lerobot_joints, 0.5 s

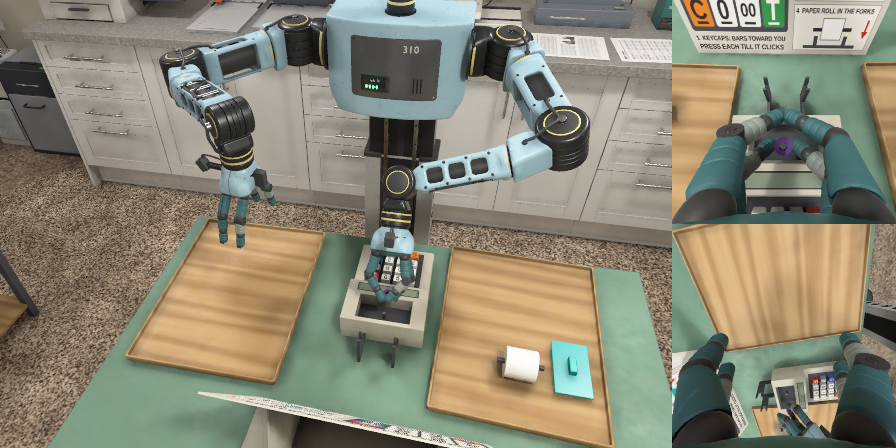R joints 88 50 -81 97 89 -97 -125, 497 -226 236, 0 0 -100, -99 13 0, 112, tips 19 -66 131, 19 66 131, -19 66 131, -19 -66 131. L joints 81 29 -105 107 -146 73 4, 533 59 114, 64 0 -77, 0 -100 0, 0, tips 19 7 130, 19 -6 130, -19 -16 131, -19 15 131. Torso joints 795. Base. Camera 1225 159 909, -73 -20 -66, -24 97 -4
{"right_j1.pos": 87.7, "right_j2.pos": 49.7, "right_j3.pos": -81.1, "right_j4.pos": 97.2, "right_j5.pos": 89.2, "right_j6.pos": -97.4, "right_j7.pos": -124.9, "right_grip.pos": 100, "right_thumb_x.pos": 18.6, "right_thumb_y.pos": -65.9, "right_thumb_z.pos": 130.7, "right_index_x.pos": 18.6, "right_index_y.pos": 66.1, "right_index_z.pos": 130.9, "right_middle_x.pos": -18.6, "right_middle_y.pos": 65.9, "right_middle_z.pos": 131.2, "right_ring_x.pos": -18.6, "right_ring_y.pos": -65.9, "right_ring_z.pos": 131.0, "left_j1.pos": 80.7, "left_j2.pos": 28.6, "left_j3.pos": -105.1, "left_j4.pos": 107.2, "left_j5.pos": -145.7, "left_j6.pos": 72.7, "left_j7.pos": 4.3, "left_grip.pos": 0, "left_thumb_x.pos": 18.6, "left_thumb_y.pos": 6.5, "left_thumb_z.pos": 130.3, "left_index_x.pos": 18.6, "left_index_y.pos": -6.3, "left_index_z.pos": 130.3, "left_middle_x.pos": -18.6, "left_middle_y.pos": -15.8, "left_middle_z.pos": 130.8, "left_ring_x.pos": -18.6, "left_ring_y.pos": 14.9, "left_ring_z.pos": 130.7, "t1.pos": 795.4, "forward.pos": 0.0, "left.pos": 0.0, "turn_left.pos": 0.0}

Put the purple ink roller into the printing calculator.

{"right_j1.pos": 87.6, "right_j2.pos": 49.7, "right_j3.pos": -81.0, "right_j4.pos": 97.2, "right_j5.pos": 89.2, "right_j6.pos": -97.4, "right_j7.pos": -125.0, "right_grip.pos": 100, "right_thumb_x.pos": 18.6, "right_thumb_y.pos": -65.8, "right_thumb_z.pos": 130.7, "right_index_x.pos": 18.6, "right_index_y.pos": 66.0, "right_index_z.pos": 130.9, "right_middle_x.pos": -18.6, "right_middle_y.pos": 65.8, "right_middle_z.pos": 131.3, "right_ring_x.pos": -18.6, "right_ring_y.pos": -65.8, "right_ring_z.pos": 131.1, "left_j1.pos": 78.9, "left_j2.pos": 26.4, "left_j3.pos": -105.5, "left_j4.pos": 103.7, "left_j5.pos": -147.2, "left_j6.pos": 71.6, "left_j7.pos": 5.1, "left_grip.pos": 0, "left_thumb_x.pos": 18.6, "left_thumb_y.pos": 4.3, "left_thumb_z.pos": 129.4, "left_index_x.pos": 18.6, "left_index_y.pos": -2.3, "left_index_z.pos": 128.4, "left_middle_x.pos": -18.6, "left_middle_y.pos": -9.1, "left_middle_z.pos": 128.7, "left_ring_x.pos": -18.6, "left_ring_y.pos": 8.2, "left_ring_z.pos": 128.5, "t1.pos": 795.4, "forward.pos": 0.1, "left.pos": 0.1, "turn_left.pos": 0.0}
